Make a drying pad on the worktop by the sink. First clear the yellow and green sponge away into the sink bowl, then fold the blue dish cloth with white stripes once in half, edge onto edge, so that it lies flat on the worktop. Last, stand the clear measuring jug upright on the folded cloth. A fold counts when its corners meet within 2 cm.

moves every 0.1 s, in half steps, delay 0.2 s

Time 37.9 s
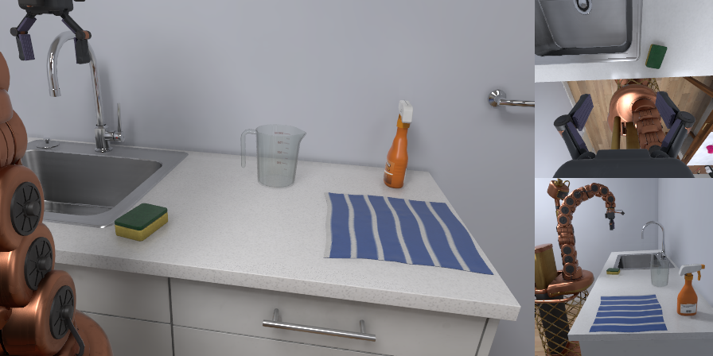C521 R406515430500600500599500487096e414451372

hold
R504504501
R511514498500502500500
R524526495500504500500
R534538491500506500500
R546550489500506500500
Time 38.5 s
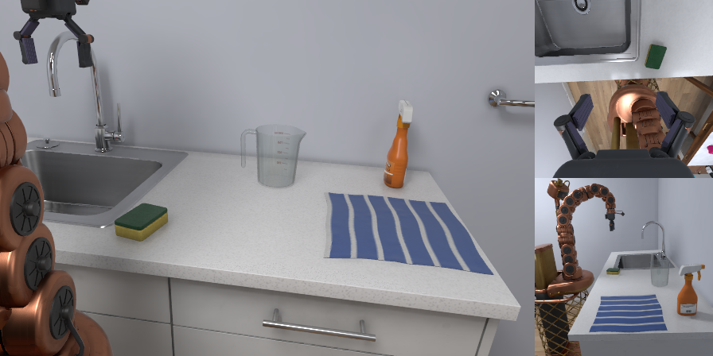C521 R408517430500600500599500486096e414452372

R554560490500508500500
R560570487500510500500
R562570486501510498500
R561572485501510498500
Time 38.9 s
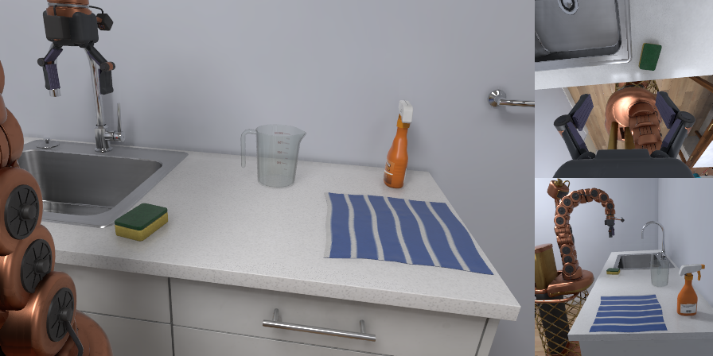C521 R418529428499600500598500481096e419454371

R561574488501510498500
R560574490501510498500
R560574487501510498500
R550574490501508498500
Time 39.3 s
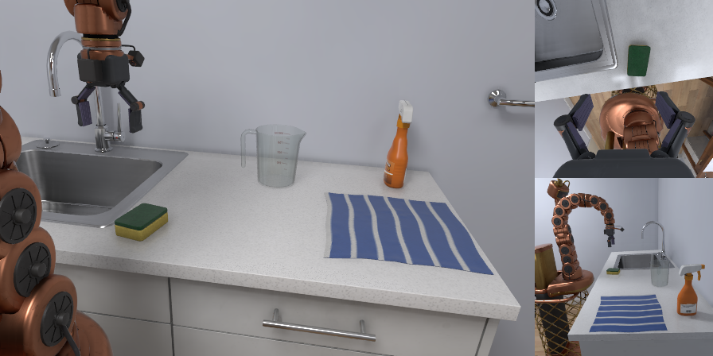C521 R431546425499600500596500474096e426458371

R536576492501506498500
R522572497
R511564496
R504552501
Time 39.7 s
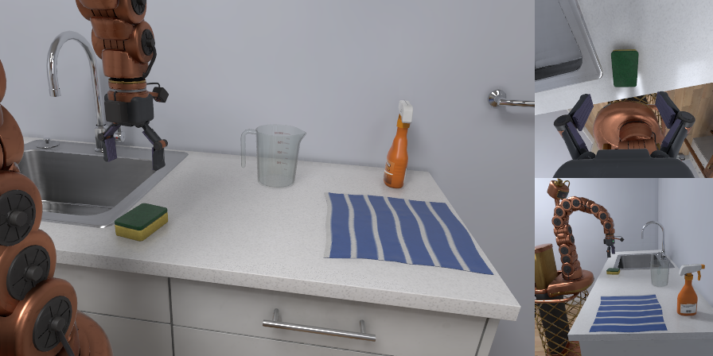C521 R440562423499600500595500469096e433464375

R502540501
R500524500
R500510497
hold
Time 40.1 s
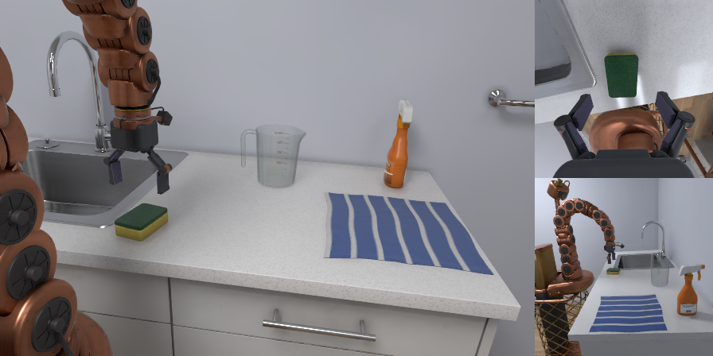C521 R441573423500600500595500469096e434469380

hold
R500500503
R499510502
R499524502
R500538500
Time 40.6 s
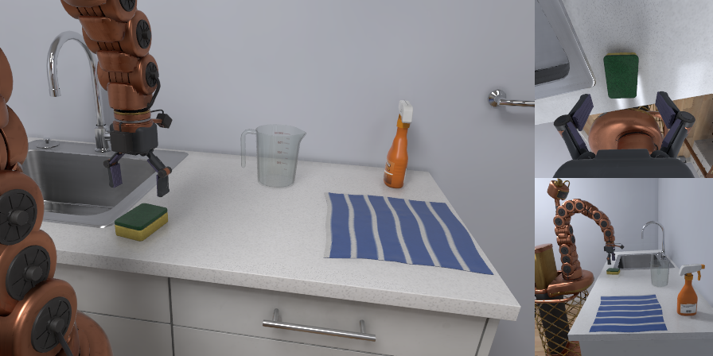C521 R441573423500600500595500469096e434469380

R500546500
R500550500
R500550500
R500542497
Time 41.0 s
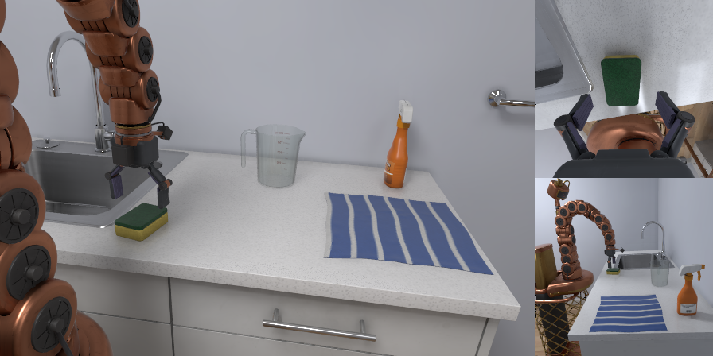C521 R441581423500600500595500469096e435473385

R500528497
R501512498
R500502500
hold
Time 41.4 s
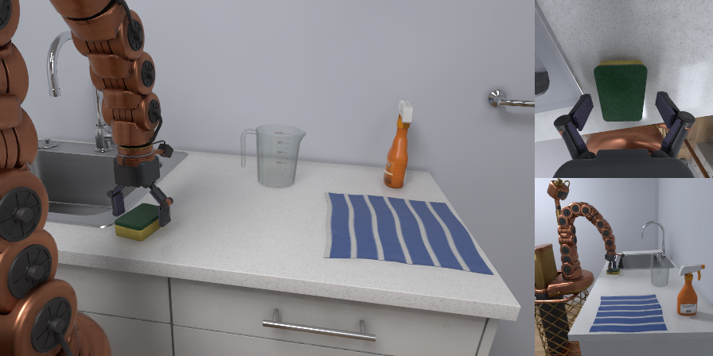C521 R441590423500600500595500469096e435477390

R500500500
R500500500500502500460
R500500500500502500460
R500500500500500500460
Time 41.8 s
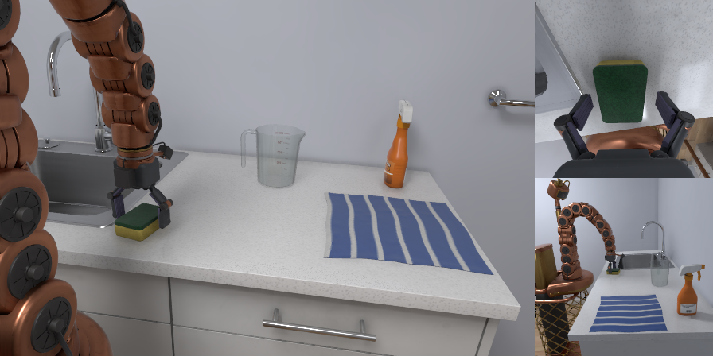C521 R441590423500600500595500468096e435478390

R500500500500498500464
hold
hold
hold
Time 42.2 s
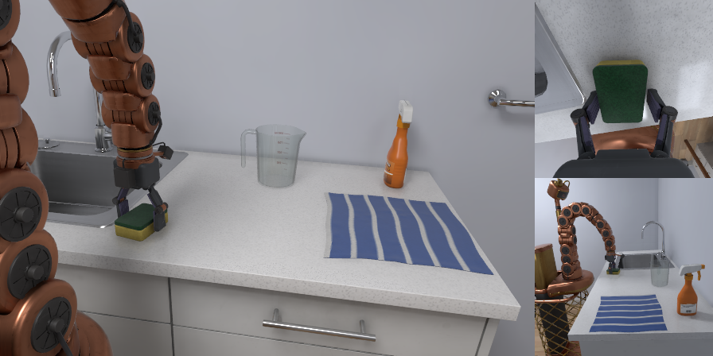C521 R441590423500600500595500468073e435478390

hold
hold
hold
R502488501
R499472502
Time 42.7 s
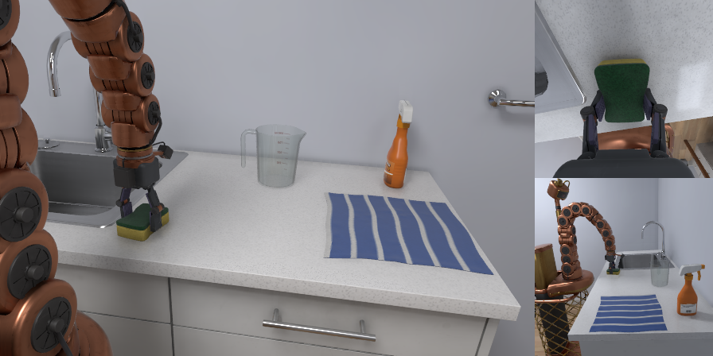C521 R441590423500600500595500469055e435477390

R498454503
R495446506
R483450520500498500500
R467460535497494500500
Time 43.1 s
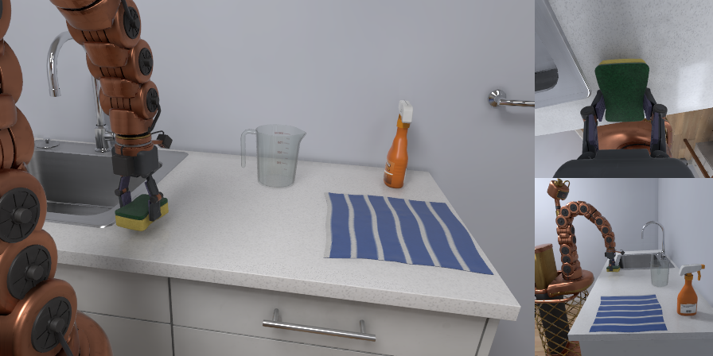C521 R441583424500600501595500469055e435474386

R448478556500492500500
R434494568500490500500
R427502575500488500500
R426500577502488501500
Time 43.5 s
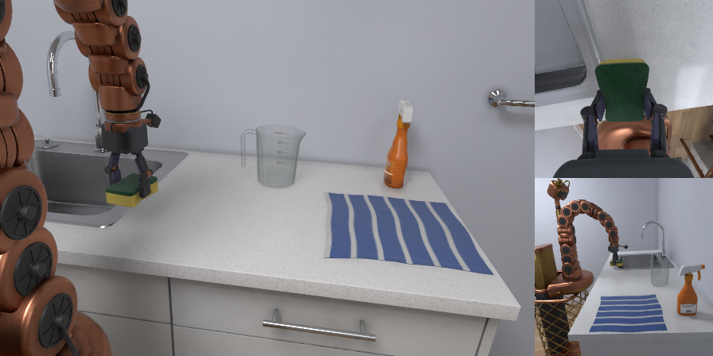C521 R434576431500600500596500472055e430471388

R427500573500488503500
R428500574502488501500
R430502575502488501500
R430504575502488501500
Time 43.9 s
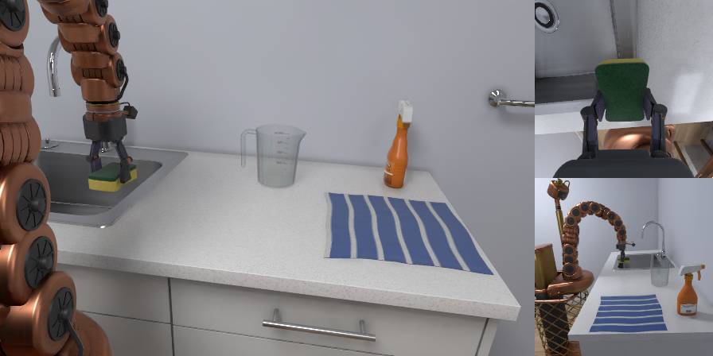C521 R416575448501600499598499481055e419474401

R429506572502488501500
R431510570502488501500
R441520563503490502500
R452538549502492501500
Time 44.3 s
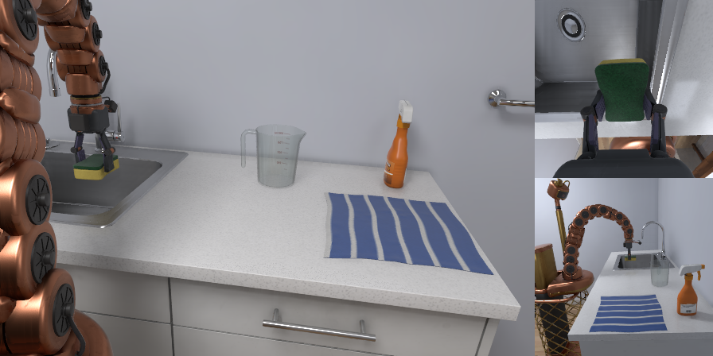C521 R401576464501600499600499490055e409478414

R467554535
R479576522502496501500
R488590509
R493600502
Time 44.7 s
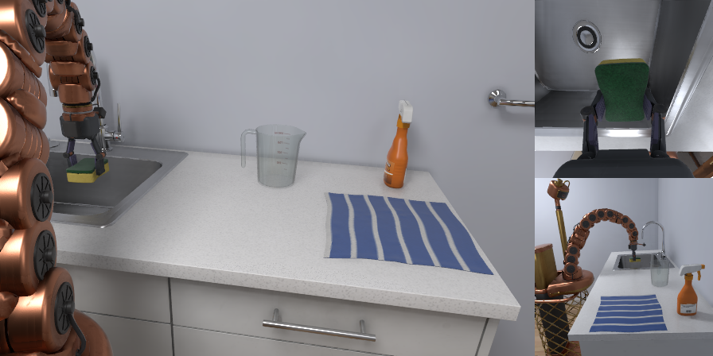C521 R392585473501600499600499495055e401486425

R498604499
R500598500
R501584498
R502572497
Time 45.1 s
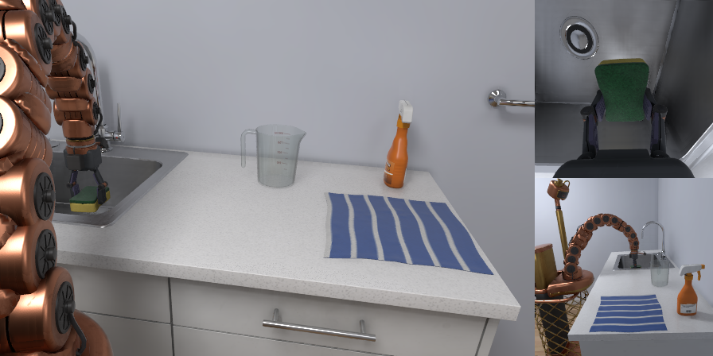C521 R390606474501600499600499496055e399499432

R502554497
R504536498
R503518500
hold
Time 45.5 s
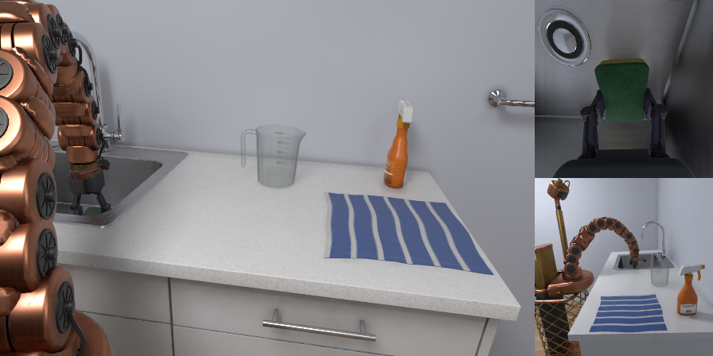C521 R390619474501600499600499496055e398509437

hold
hold
R500506500
R500516500
R502526501
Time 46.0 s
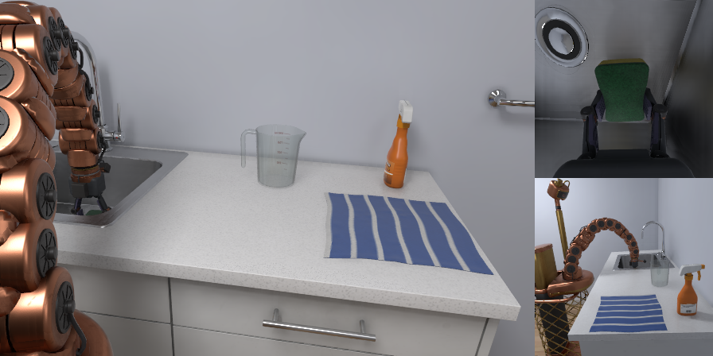C521 R391621474500600500600500496055e398510438

R503532500
R503536500
R501534498
R500526500
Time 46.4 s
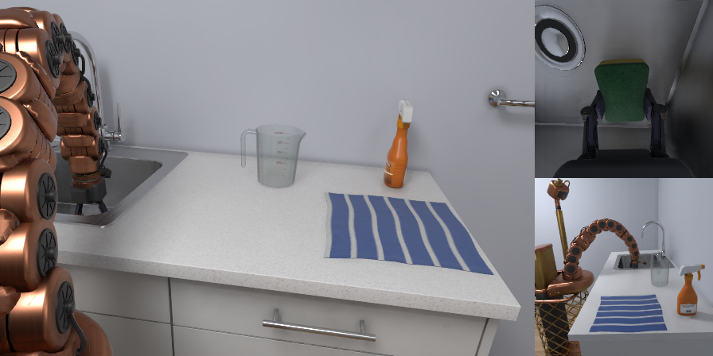C521 R391625474500600500600500496055e397514440

R500518500
hold
R500502500
hold
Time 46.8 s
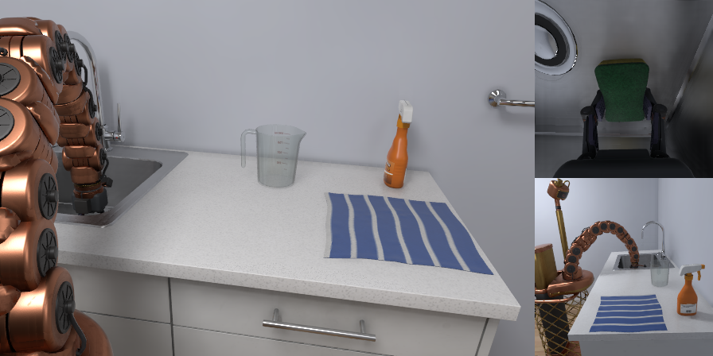C521 R391632474501600500600499496055e397518442

hold
R502500501500500500527
hold
hold
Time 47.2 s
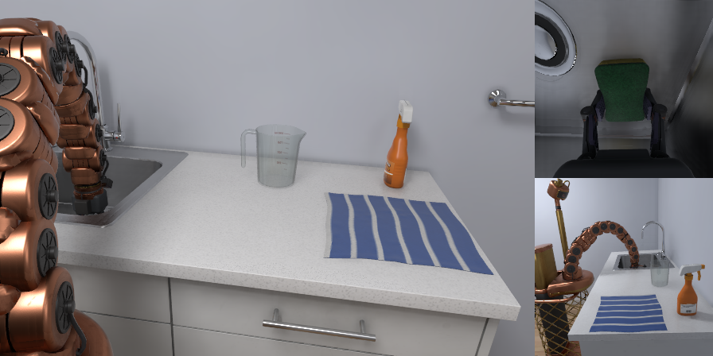C521 R391632474500600500600500496055e397518442

hold
hold
hold
hold
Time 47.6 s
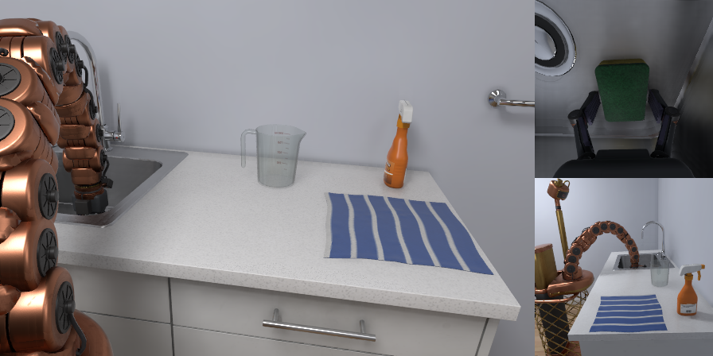C521 R391632474500600500600500496081e397519442

hold
hold
hold
R500486500
R498470499
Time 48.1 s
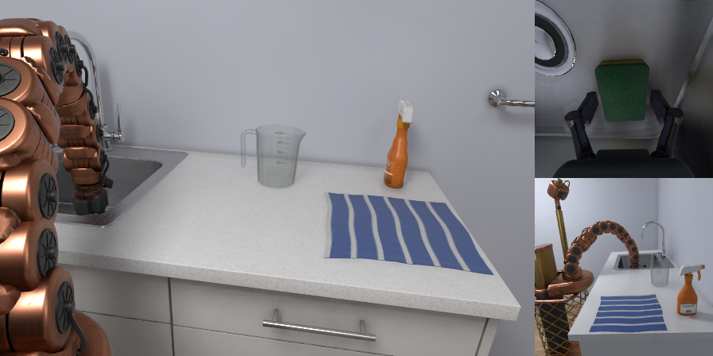C521 R391632474500600500600500496082e397519442

R498454499
R500442500
R503426500
R503412500
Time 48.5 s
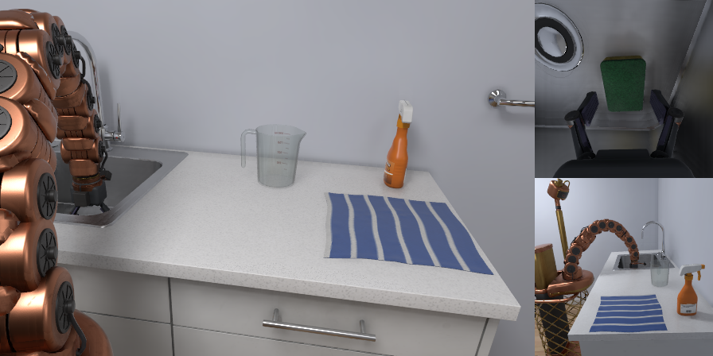C521 R391625474500600501600500496082e397514440

R500400500
R502396497
R501396498
R504396498
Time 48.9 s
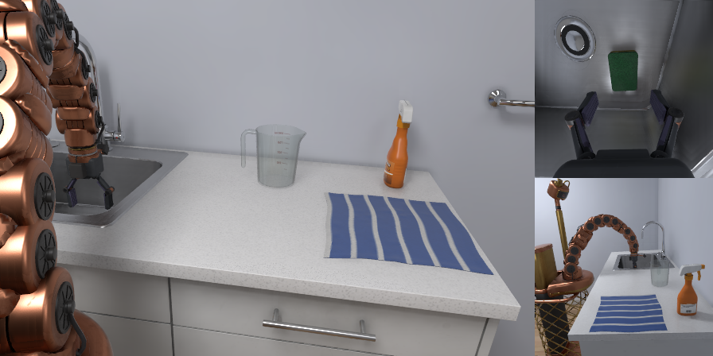C521 R391605474500600501600500496082e399501433

R512406497498504499500
R525416493498508499500
R541430488500510497500
R557444487501514496500
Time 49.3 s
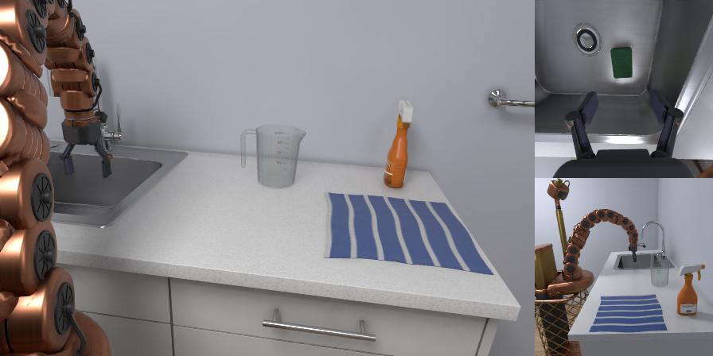C521 R393584473500600501600500494082e401488425

R573462482501518496500
R584472477501522496500
R596480474502524494500
R602486473503526492500
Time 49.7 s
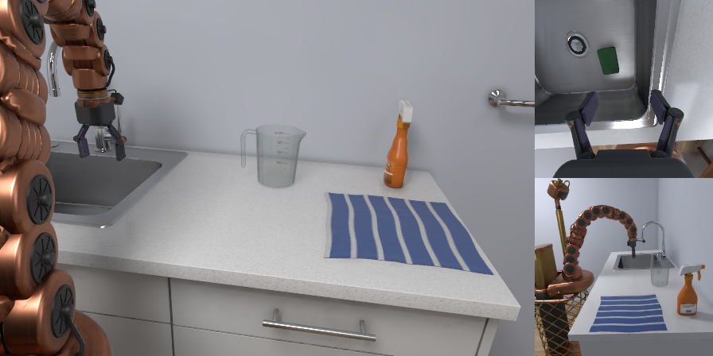C521 R406573470503600503599498483082e408480418

R604490470503526492500
R605488468503526492500
R607488472503528492500
R608488475504528491500
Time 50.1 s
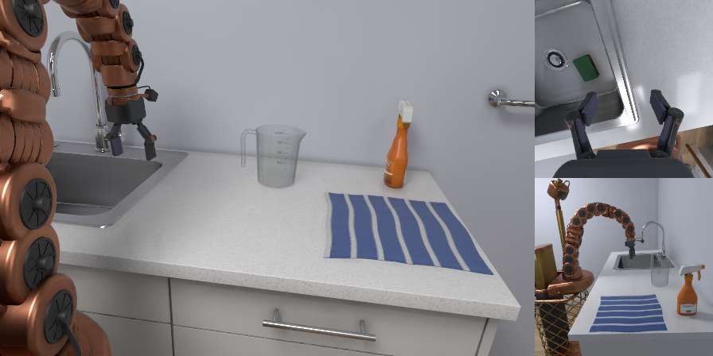C521 R427569465508600505593495465082e419476412

R607490477504526491500
R605490476503526492500
R606492474503528492500
R610492472503528492500
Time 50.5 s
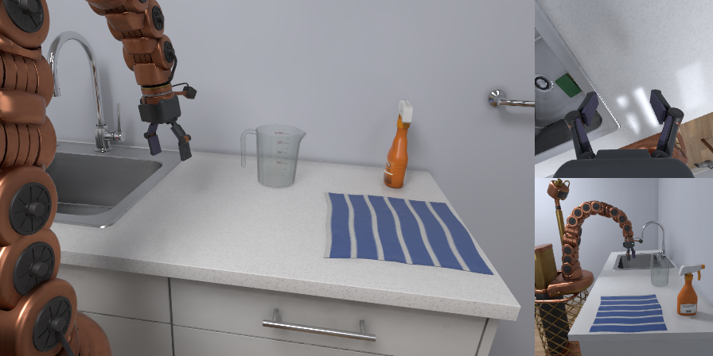C521 R450567460513599507584492447082e429473407

R609490471504526491500
R610490469506526492500
R611490468506528492500
R611490470503528492500
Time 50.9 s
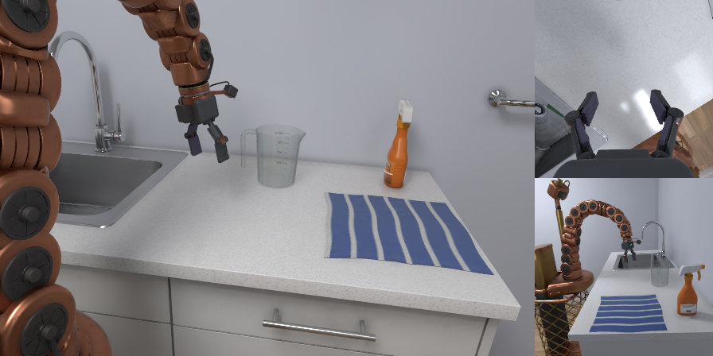C521 R470565456519598507574491433082e439472404

R609492476503526492500
R609496484504526491500
R606502494506528492500
R603506502506528492500
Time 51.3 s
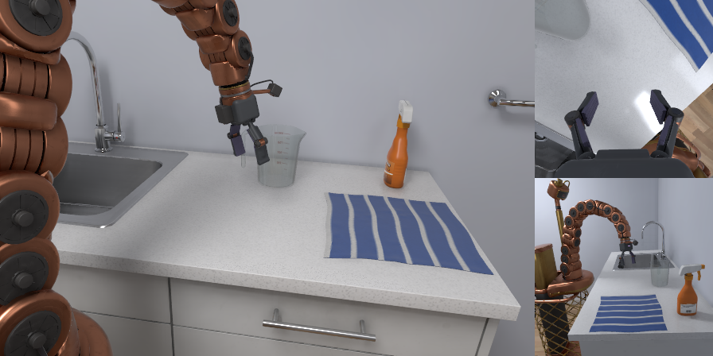C521 R497562450525597506557491418082e451473402

R606512508504526491500
R607512514504526491500
R606520518506526492500
R605522523507526490500
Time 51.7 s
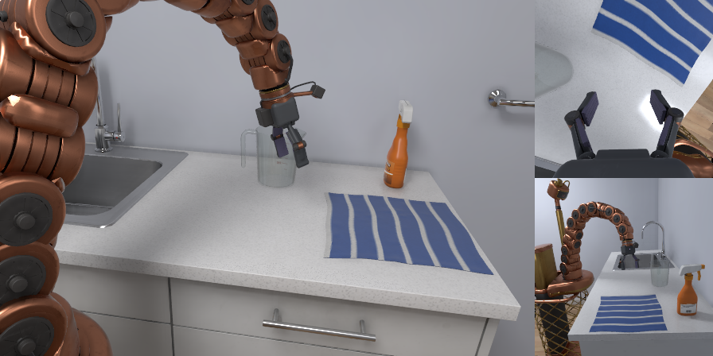C521 R519563451530595504539492408082e463477406

R604526524506526492500
R605522530506526492500
R605524530507526490500
R602526530507524490500
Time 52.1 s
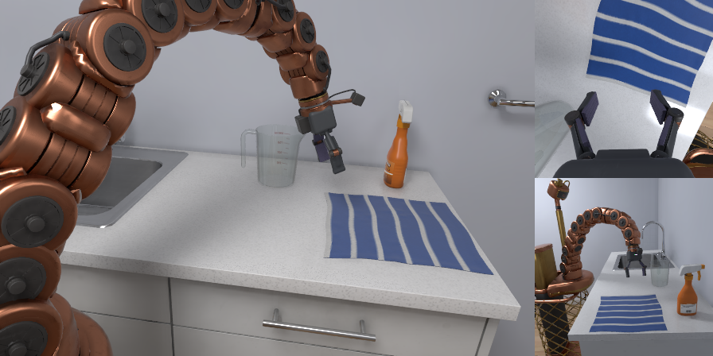C521 R541567456535594501520494402082e479486414

R599524528506524492500
R589524524506522492500
R576522519504518491500
R563518516505514494500e537566530
